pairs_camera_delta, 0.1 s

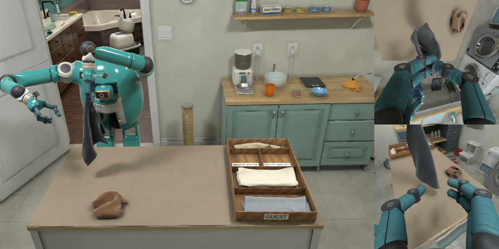R -658 -37 1684, 82 54 -18, -46 45 -77, 40, tips 0 -29 145, 12 28 146, -12 28 147. L -456 -113 1601, -3 98 19, 10 19 -98, 0, tips 0 5 142, 12 -7 145, -12 -8 145. Base. Camera 1878, -3 -87 -48

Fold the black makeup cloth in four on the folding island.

R: position x=+3 y=+4 z=+5 rotation rx=-0.5 ry=+1.6 rz=+0.3 grip=+1 thumb thumb_x=+0 thumb_y=+0 thumb_z=+0 index index_x=+0 index_y=+0 index_z=+0 middle middle_x=+0 middle_y=+0 middle_z=+0 | L: position x=+0 y=+2 z=+0 rotation rx=-0.7 ry=-5.0 rz=-2.2 thumb thumb_x=+0 thumb_y=-16 thumb_z=-9 index index_x=+0 index_y=+14 index_z=-7 middle middle_x=+0 middle_y=+15 middle_z=-7 | base forward=+0 left=+0 turn_left=+0.0
